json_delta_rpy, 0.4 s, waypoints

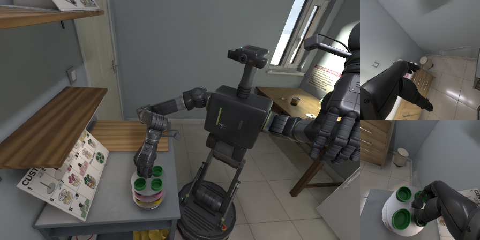R 488 -191 191, 0 0 -100, 97 23 0, 15, tips 11 26 124, 17 66 125, 7 45 69, -10 41 63, -21 40 56. L 422 245 579, 0 0 -100, -100 0 0, 96, tips 15 12 123, 21 -106 124, 4 -106 125, -13 -107 122, -28 -104 102. Base. Camera 823 132 783, -72 -42 -56, -55 83 9

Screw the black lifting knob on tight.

{"right": {"position": {"x": -0.5, "y": -0.2, "z": 0.2}, "rotation": {"roll": 0.0, "pitch": 0.0, "yaw": -0.1}, "grip": 0.23, "thumb": {"thumb_x": 6.0, "thumb_y": -5.3, "thumb_z": 0.0}, "index": {"index_x": -3.0, "index_y": 5.2, "index_z": 0.0}, "middle": {"middle_x": 0.0, "middle_y": 0.0, "middle_z": -0.8}, "ring": {"ring_x": -0.1, "ring_y": 0.0, "ring_z": -0.9}, "little": {"little_x": -0.4, "little_y": 0.0, "little_z": 0.2}}, "left": {"position": {"x": -0.3, "y": -0.3, "z": 0.3}, "rotation": {"roll": 0.0, "pitch": -0.1, "yaw": 0.0}}, "base": {"forward": 0.2, "left": 0.1, "turn_left": 0.0}}
